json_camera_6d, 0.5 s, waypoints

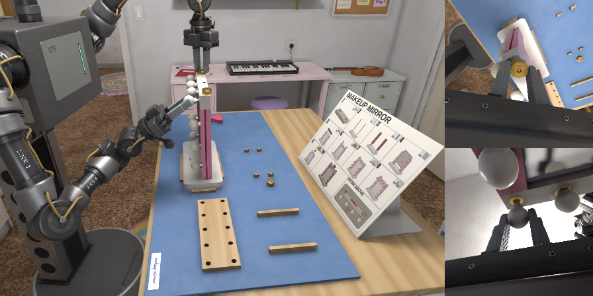R -99 -132 841, 82 -54 -19, -11 -48 87, 29. L -69 -269 1011, 0 88 48, 83 27 -50, 25. Base. Camera 1386, 0 -88 -48
{"right": {"position": [-0.099, -0.132, 0.841], "rotation": [0.564, 0.690, 0.454, -0.114, -0.479, 0.870], "gripper": 0.029}, "left": {"position": [-0.069, -0.269, 1.011], "rotation": [0.564, -0.391, 0.727, 0.826, 0.270, -0.495], "gripper": 0.025}, "base": [0.000, 0.000, 0.000]}

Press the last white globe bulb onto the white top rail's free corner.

{"right": {"position": [-0.087, -0.131, 0.843], "rotation": [0.563, 0.690, 0.454, -0.114, -0.479, 0.871], "gripper": 0.000}, "left": {"position": [-0.069, -0.269, 1.011], "rotation": [0.564, -0.392, 0.727, 0.826, 0.270, -0.495], "gripper": 0.000}, "base": [0.000, 0.000, 0.000]}
